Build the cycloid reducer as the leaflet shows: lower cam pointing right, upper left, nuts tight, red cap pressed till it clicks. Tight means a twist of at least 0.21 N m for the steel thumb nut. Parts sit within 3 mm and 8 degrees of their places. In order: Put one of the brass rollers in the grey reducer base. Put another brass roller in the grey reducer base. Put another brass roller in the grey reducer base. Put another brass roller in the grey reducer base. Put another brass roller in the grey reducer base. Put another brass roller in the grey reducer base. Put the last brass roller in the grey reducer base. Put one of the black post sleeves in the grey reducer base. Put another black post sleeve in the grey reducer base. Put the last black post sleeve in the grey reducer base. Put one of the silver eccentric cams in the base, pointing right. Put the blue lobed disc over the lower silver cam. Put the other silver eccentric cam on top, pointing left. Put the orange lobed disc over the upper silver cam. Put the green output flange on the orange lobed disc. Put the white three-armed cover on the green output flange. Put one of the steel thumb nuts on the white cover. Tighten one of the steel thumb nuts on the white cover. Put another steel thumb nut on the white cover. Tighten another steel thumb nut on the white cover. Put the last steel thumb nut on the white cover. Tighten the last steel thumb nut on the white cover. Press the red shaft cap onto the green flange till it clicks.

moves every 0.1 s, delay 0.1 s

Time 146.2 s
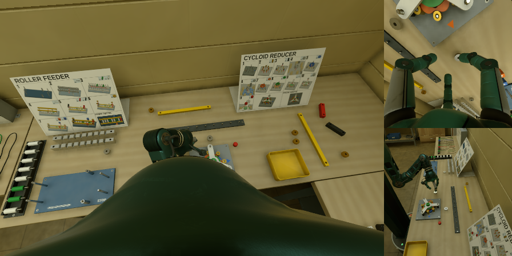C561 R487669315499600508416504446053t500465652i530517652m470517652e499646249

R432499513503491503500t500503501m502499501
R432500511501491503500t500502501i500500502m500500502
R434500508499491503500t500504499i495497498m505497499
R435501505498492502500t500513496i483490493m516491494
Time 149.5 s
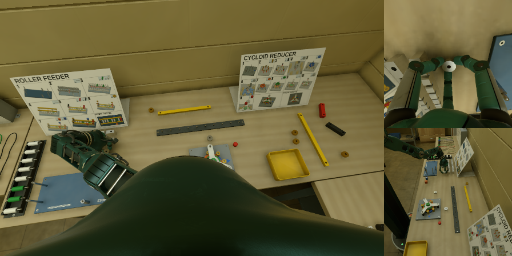C561 R397694323500600500450500414025t500482653i519511653m481511653e443616278

R500495500t500516491i480489488m520488488
R502489501500501500500t500515492i481489489
R509481501500503500500
R519476502501505500500
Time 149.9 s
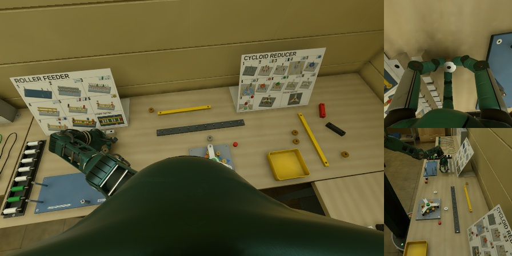C561 R397691323500600500449500414022t500483652i517510651m481511652e444617277

R534477503501506501500
R547481504501507501500
R556486505501512501500
R559490506501518501500
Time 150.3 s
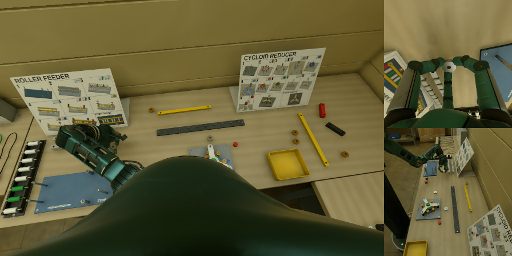C561 R413681325498600502441500420022t500483652i517510651m482511652e456628274

R560493507501521502500
R560495507501520501500
R562496507502519501500
R562497507502518501500
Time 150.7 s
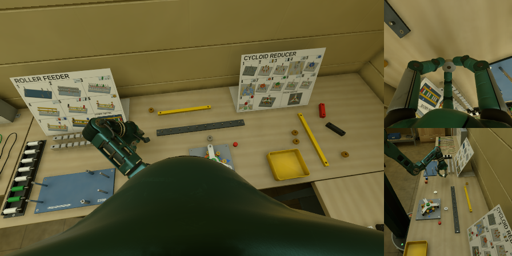C561 R438678328496600505420500440022t500483652i517510651m482511652e472637271

R563498507501517500500
R563499507501516499500
R564500504500515499500t500514493i481491490
R565500502499514498500i481491490
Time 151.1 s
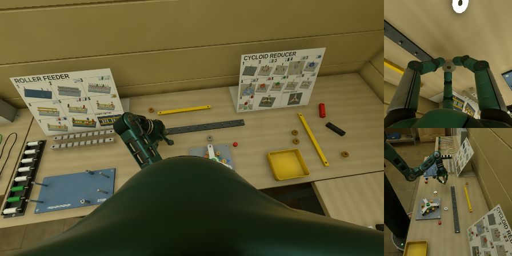C561 R464678331496600508408500461022t500483652i517510651m482511652e484641268

R563500500498514498500i481491490
R558500500498513498500i481491490
R546500500498510499500i481491490m521489488
R532500501499507499500i481491490
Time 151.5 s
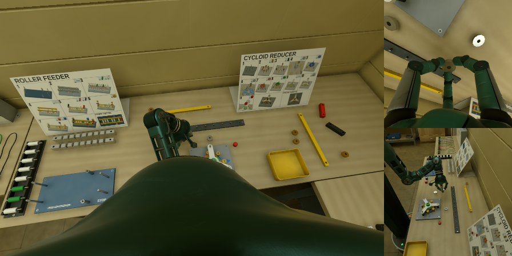C561 R490678330499600506402500479022t500483652i517510652m482511652e493643265

R516500501i481491490
R505500501i481491490
Ri481491490
Ri481491490
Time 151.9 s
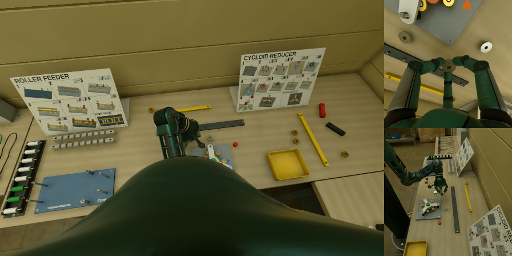C561 R496678331499600505401500484022t500483652i517510652m482511652e495644265

Ri481491490
Ri481491490 B495500507
Ri481491490 B487500521
Ri481491490 B476499538
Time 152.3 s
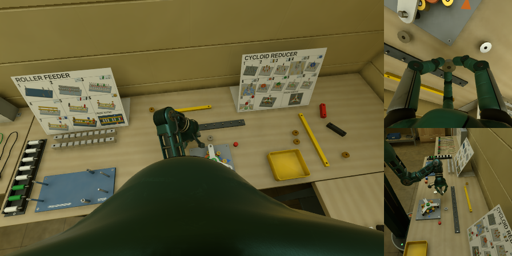C562 R496678330499600505401500484022t500483652i517510652m482511652e495643265

R499498497i481492490 B467498552
R498498496i480492490 B460498562
Ri480492490 B455497568
Ri480492490 B453497572
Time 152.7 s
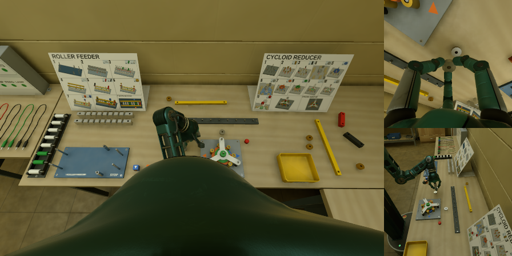C561 R496678331500600505401500484022t500483652i517510652m482511652e496643268

Ri480492490 B454497571
Ri480492490 B457497566
Ri480492490m521489488 B462498558
Ri480492490m521489488 B470498546
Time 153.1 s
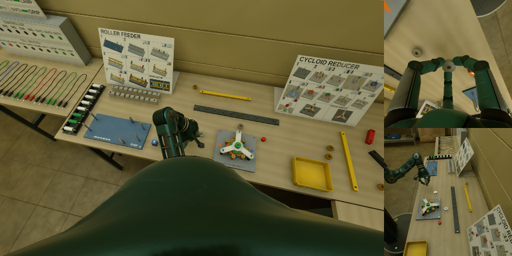C561 R496678331500600505401501484022t500483652i517510652m482511652e496644268

R501501502500500500500i480492490m521489488 B479499532
Ri480492490m521489488 B490499515
R502501503i480492490m521489488
Ri480492490m521489488
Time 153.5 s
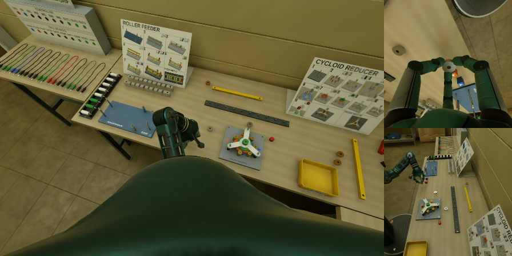C561 R496678331500600506401501484022t500483652i517510652m482511652e495644266

Ri480492490m521489488
Ri480492490m521489488
Ri480492490m521489488
Ri480493490m521489488
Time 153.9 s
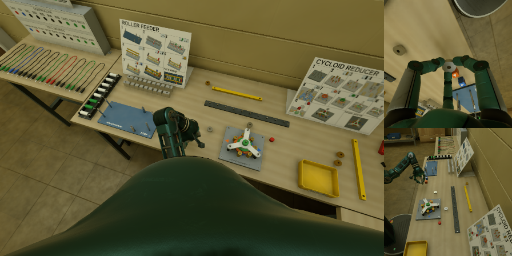C561 R496678331500600505401501484022t500483652i517510652m482511652e495643265

R500500500i480493490m521489488
Ri480493490m521489488
Ri480493490m521489488
Ri480493490m521489488
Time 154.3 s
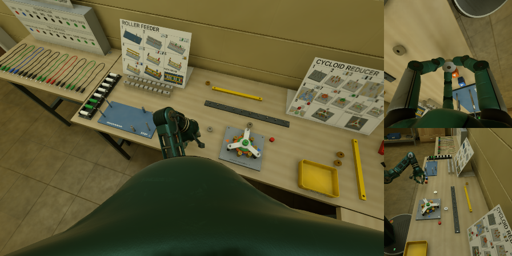C561 R496678331500600505401501484022t500483652i517510652m482511652e495643265

Rt499513494i480493490m521489488 B500500500
R500500500i480493490m522489488
Ri480493490m521489488e501495498
Ri480493490m521489488e501491497
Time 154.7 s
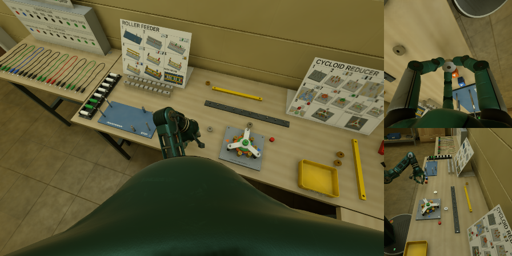C561 R496678331500600505401501484022t500483652i517510652m482511652e495644265

R500501500i480493490m521489488e501488495
Ri480493490m521489488e501486495
Ri480493490m521489488e501483495
Ri480493490m521489488e501482495
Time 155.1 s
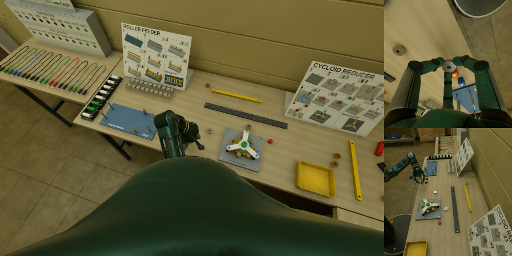C561 R496684331500600505401501484022t500483652i517510652m482511652e496645264

Ri480493490m521489488e501481495
Ri480493490m521489488e501480496
Ri480494490m521489488e501479496
Ri480494490m522489488e501479497
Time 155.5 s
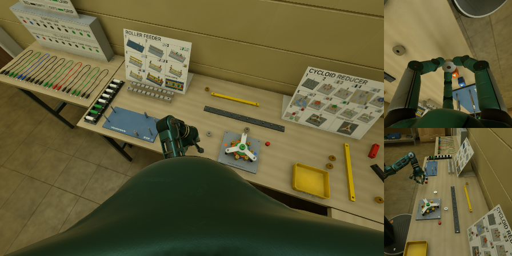C561 R496693331500600505401501484022t500483652i517510652m482511652e496645262

Ri480494490m522489488e501480498
R500499500t499514493i480494490m522489487e500482498
Rt499514493i480494490m522489487e500484499
Ri480494490m522489487e500486500
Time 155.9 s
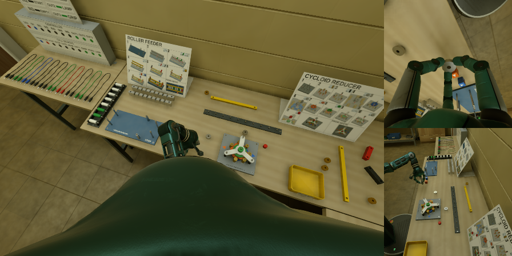C561 R496701331500600505401501484022t500483652i517510652m482511652e496645261

Rt499514494i479494490m521489488e500489500
R500499500t499514494i479494490m521489488
Ri480494490m521489488e500496500
Rt499514493i480494490m521489488
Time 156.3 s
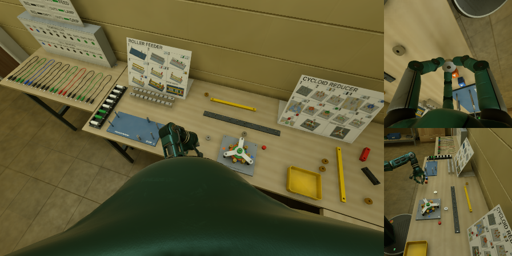C561 R496705331500600505401501484022t500483652i517510652m482511652e496644261

Rt499514493i480494490m521489488
Rt499514493i480494490m521489488
Rt499514493i480494490m521489488
Rt499514493i480494490m521489488
R504495498499500500500t499514493i480494490m521489488
R511487495496498500500t499514493i480494490m521489488
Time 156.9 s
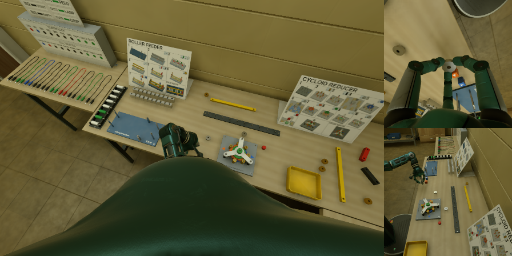C561 R496705331500600505401501483022t500483652i517510652m482511652e496644261

R525483493495497500500t499514493i480494490m521489488
R542485493497495499500t499514493i480494490m521489488
R554489492499493499500t499514493i480494490m521489488
R559493490500492500500t499514493i480494490m521489488
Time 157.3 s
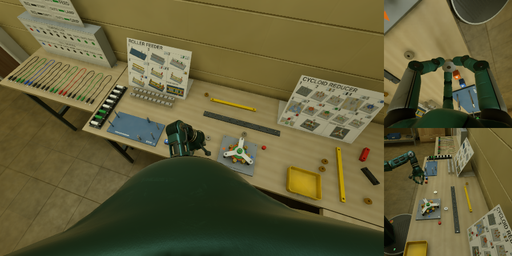C561 R507700328500600500402500479022t500483652i517510652m482511652e499645259

R560495489500492500500t499514493i480494490m521489488
R560497489500492499500t499514493i480494490m521489488
R560499489500493499500t499513493i480494490m521489488
R560500489501493499500t499513493i480494490
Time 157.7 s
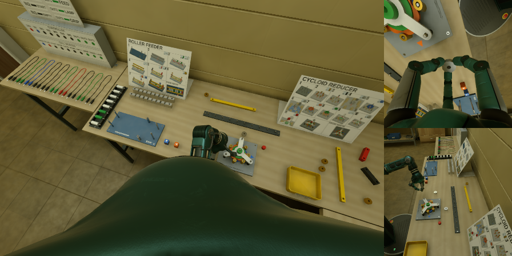C561 R531697324499600500405499468022t500483652i517510652m482511652e502645254

R560501489501493499500t499513493i480494490m521489487
R560501489500492499500i480494490m521489487
R559502489500492499500t499513494i480494490m521489488
R556504489501493499500t499514494i480494490m521489488
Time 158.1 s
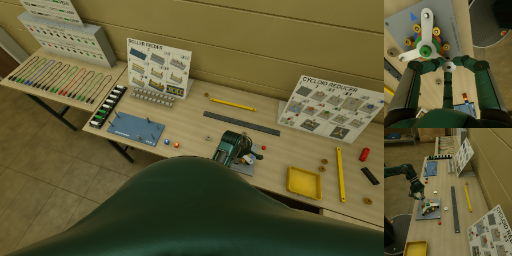C561 R557698319499600500409499458022t500483652i517510652m482510651e507645256

R546505492501495499500t499514494i480494490m521489488
R531506495t499514493i480494490m521489488
R516506497500499499500t499514493i480494490m521489488
R506504498t499514493i480494490m521489488
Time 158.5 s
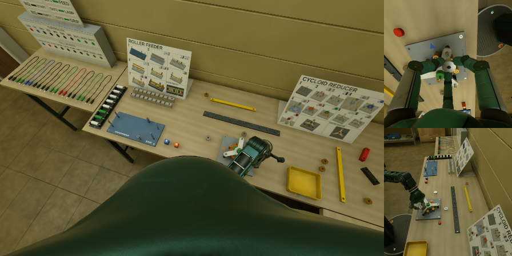C561 R576700315499600500413499452022t500483652i517510652m482510651e514644260

R502501500t499513493i480494490m521489488
Rt499513493i480494490m521489488
Rt499513493i480494490m521489488
R500500500t499513494i480494490m521489488
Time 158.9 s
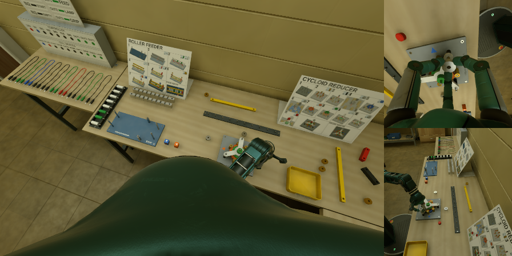C561 R578701315500600500413500451022t500483652i517510652m482510651e515643260

Rt499513494i480494490m521489488
Rt499513494i480494490m521489488
Rt499513494i480494490m521489488
Rt499513494i480494490m521489488
Rt499513494i480494490m521489488
R500503500t499513494i480494490m521489488
R500508500t499513494i480494490m521489488
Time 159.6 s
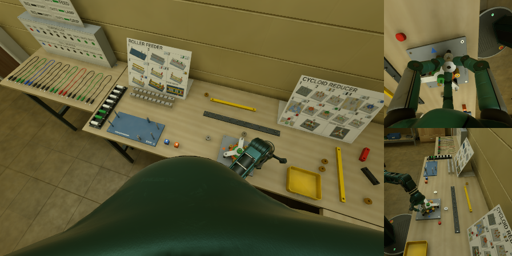C561 R578701315500600500413500451022t500483652i517510652m482510651e515643260

R500512500t499513494i480495490m521489488
R500511500t499513494i480495490m521489488
R500508500t499513494i480495490m521489488
Rt499513494i480495490m521489488
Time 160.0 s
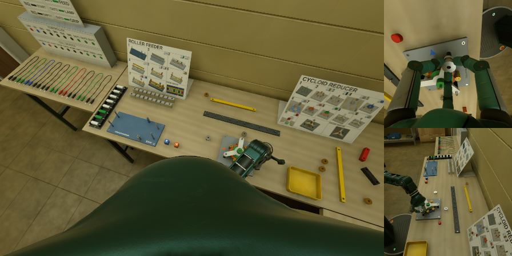C561 R578706315500600500413500451022t500483652i517510651m482510651e515643260

Rt499513494i480495490m521489488
Rt499513494i480495490m521489488
Rt499513494i480495490m521489488
R500500500500504500500t499521488i471489482m531483478
R499500500500510500500t499526484i465485476m536480471
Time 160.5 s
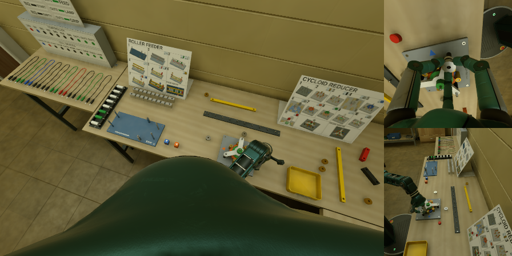C561 R578706315500600500412500452022t500483652i517510651m482511651e515643260

R498500499500523500500t499524486i468487479m534481474
R497500499500538500500t499524487i468487479m534481474
R497500500500550500500t499526484i465485475m537480470
R497500500500555501500t499526484i465485475
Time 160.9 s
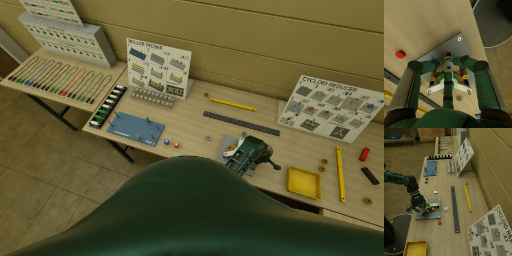C561 R577706315500600500400500490021t500483652i517510651m482510651e515643263

R498500501500556501500t499526484i465485475
R498500501499556501500t499526485i466486476
R498499502499557500500t499526485i466486476m536480471
R499499502499557500500t499526485i466486476
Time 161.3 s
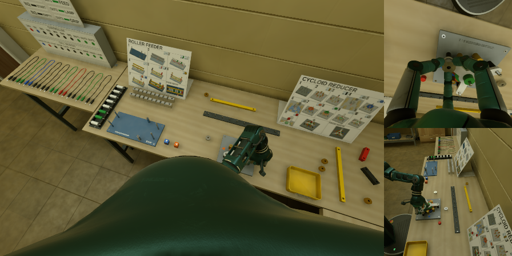C561 R577706315500600500425500566021t500483651i517510651m482510651e522638274

R499499503500556501500t499526485i466486476m537479471
R500499503500556501500t499526485i465486476
R501499503500556501500t499526485i466486476m536479471
R501499503501557500500t499526484i465486475m536480471
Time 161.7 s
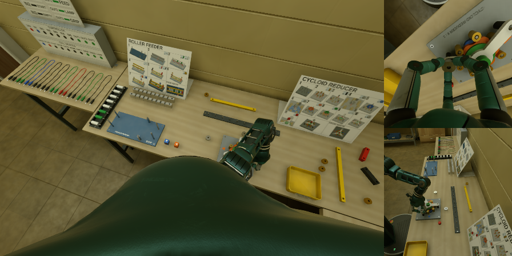C561 R577706315501600500497500600021t500483652i517510651m482510651e533629285

R501499502501557500500t499526485i466486476
R502499502501556501500t499526485i466486476
R502499502501556501500t499526485i466486476
R503499502501557500500t499526485i466486476
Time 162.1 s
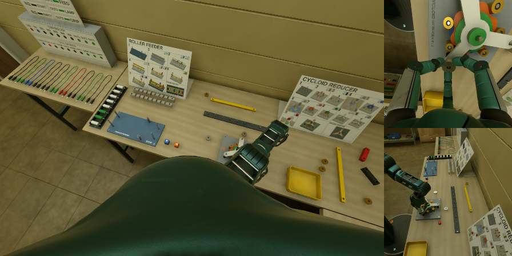C561 R577707315501600500570500571021t500483652i517510651m482510651e544622287

R503499501501557500500t499526485i466486476
R503499500501557500500t499526485i466486476
R503499500501557500500t499526485i466486476
R503499499501557500500t499526485i466486476
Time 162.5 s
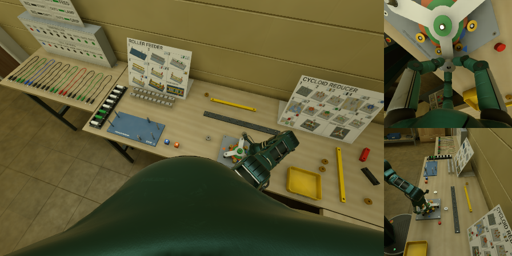C561 R577706315501600499600499497021t500483652i517510651m482510651e545625279

R503499499502557500500t499526485i466486476
R503499498501557500500t499526484i466486476m536479470
R502499498501556500500t499526485i466486476m536479471
R502499498501556499500t499526484i466486476m536479470
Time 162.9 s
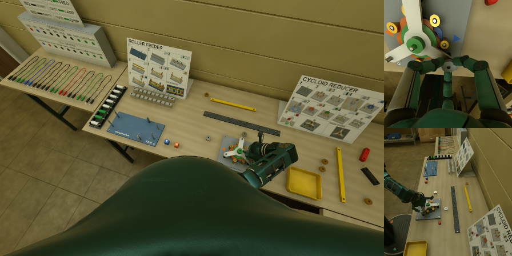C561 R577707315500600499566499425021t500483652i517510651m482510651e536635268

R501499497501557499500t499526484i466486476m536479471
R500499497501557499500t499526484i466486476
R500499497500555499500t499515492i479492489m522488487
R499499497500552500500t500501499i498499499m502499499
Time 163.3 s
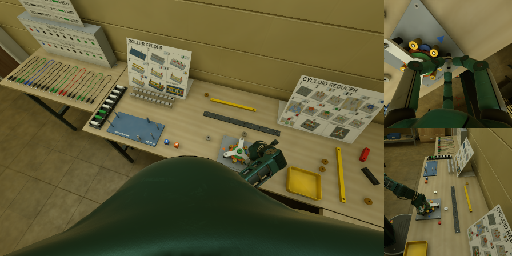C561 R577707315500600499490499400021t500483652i517510651m482510651e523641261

R499499498501545499500t500499500i501500500m499500500
R499501498501525499500t500499500i501501500
R499502499500502499500t500499500i501501500m499500500
R499502499499478500500t500499500i501501500m498501500
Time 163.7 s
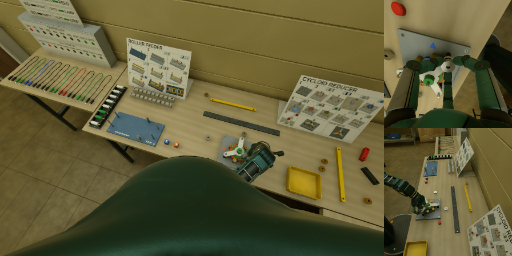C561 R577707315500600500444500417027t500480652i519511652m480511652e516643259

R500502500500460500500t500491500i507504500m492504500
R500501500500449500500t500490499m493504500
R500500500500445500500t500491499m496502500
R501499500500444500500t500497500i502501501m499500501
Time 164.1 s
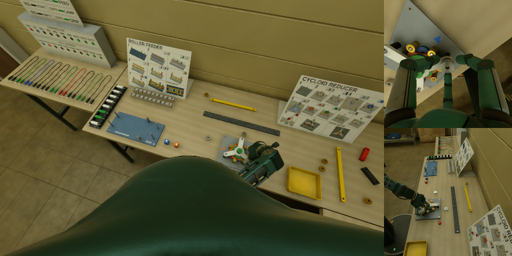C561 R577707315500600499500499400042t500470652i524514652m474515652e521642260

R501499500500443500500t500501501
R501499501500443501500
R501500501500443501500
R501500501500443501500
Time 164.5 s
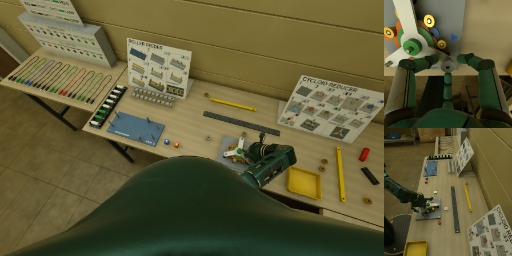C561 R577707315501600500574500433044t500470653i526515653m474515653e534636267

R500499500499443500500
R500499500499444500500i501500500
R500499501499444500500
R500499501499443500500
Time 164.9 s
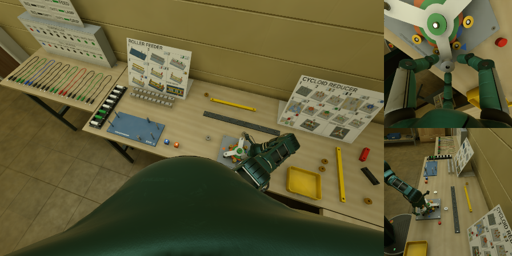C561 R577707315500600500600500509043t500470653i526515653m474515653e544626278

R499500501500443500500
R499500500500443500500
R499500500499443500500
R499499500499443499500
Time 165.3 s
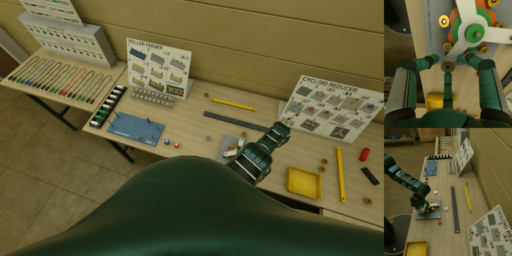C561 R577707315500600501560500580044t500470653i526515653m474515653e546620287

R499500501500443499500
R499500500500444499500
R500500500500444499500
R500501500500443499500
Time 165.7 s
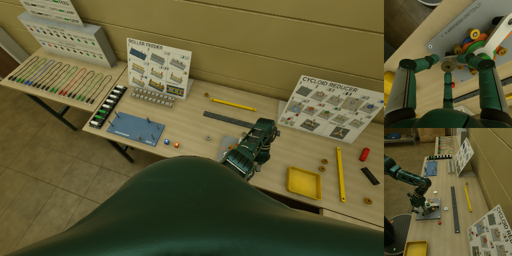C561 R577707315500600500482500598044t500470653i526515653m474515653e535628285

R499501500500443499500
R499500500500443499500
R499500500500443500500t500502500i498499500m502499500
R500500500501443500500t500508500i493496500m507496500
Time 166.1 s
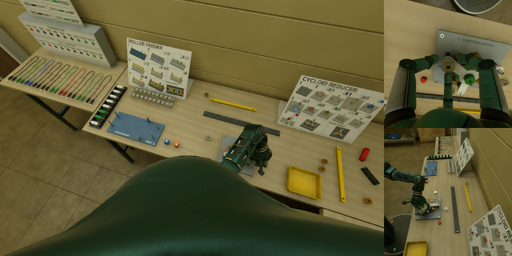C561 R577707315500600499415500552044t500470653i526515653m474515653e523638275

R500500499501444500500t500509500i492495500m508495500
R500500500501446499500t500507497i491495496m509495496
R500500500501449499500t500501500i498499500m501499500
R500500500501461499500t500502499i498499499m502499499
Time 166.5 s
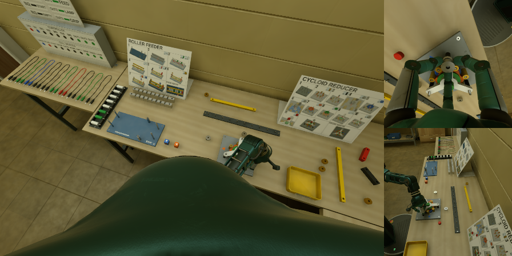C561 R577707315500600499403500475026t500479652i519511652m482511651e516643264

R501500500501481500500t500514494i484491492m516491492
R500500500501495500500t500524487i471483480m530483480
Rt500522488i473484482m528484481
Rt500519490i475486484m525486484
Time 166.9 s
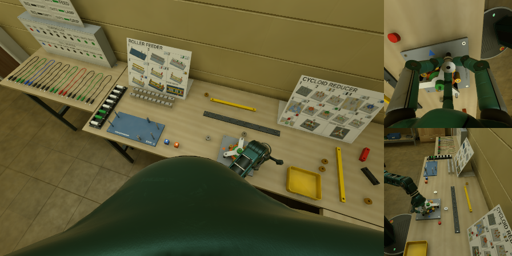C561 R577707315501600500413500451022t500481651i517510651m483510651e515643260

R500499499500511501500t500518491
R500500499500530501500
R499500499500545500500t500521489i473484482m527485482
R499500499500553500500t500524487i470483478m530483478
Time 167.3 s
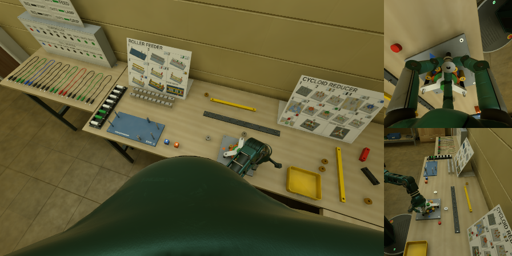C561 R577707315500600500403500476022t500481651i517510651m483510651e515643262

R499500500499556500500t500527485i467481475m533481475
R499500500499557500500i466481474m533481474
R499499500500558500500
R499499500500557500500
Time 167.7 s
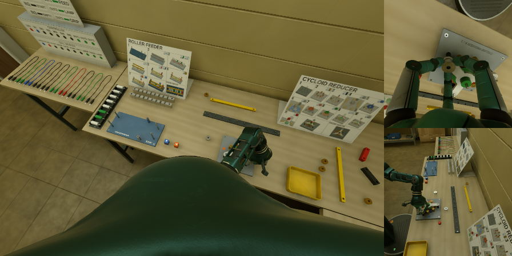C561 R577707315500600500416500555022t500482651i517510651m484509651e521639272

R499499500500557501500
R499499501500557501500
R500499501500557501500
R500499501500557501500
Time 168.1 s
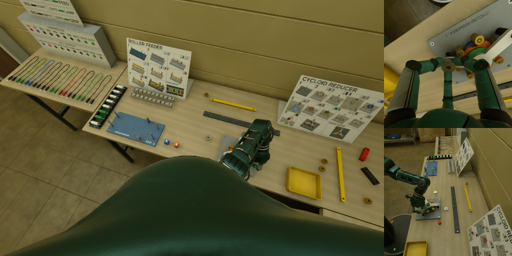C561 R577707315500600500484500599022t500482651i517510651m484509651e531631283

R500499501500557500500
R500499501500557500500
R501499501501558500500
R501499501501558500500
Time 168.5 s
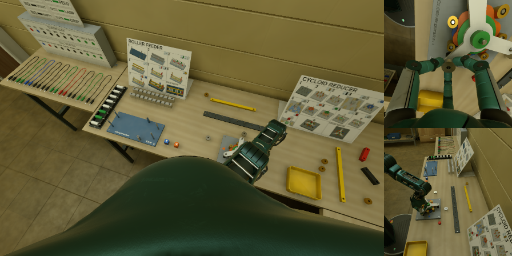C561 R577707315500600499563500578022t500482651i517510651m484509651e544621288

R501499501501557500500
R501499501501557500500
R502499501501557500500
R502499501501557500500i466481474m534482474
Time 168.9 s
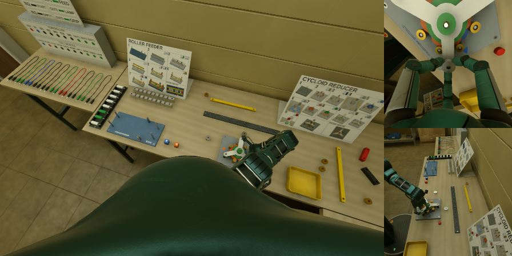C561 R577707315500600499600500505022t500482651i517510651m484509651e546624281

R502499500501557499500i466481474m534482474
R502499500501557499500i466481474m534482474
R502499500501557499500i466481474m534482474
R502499500500558499500i466481474m534482474
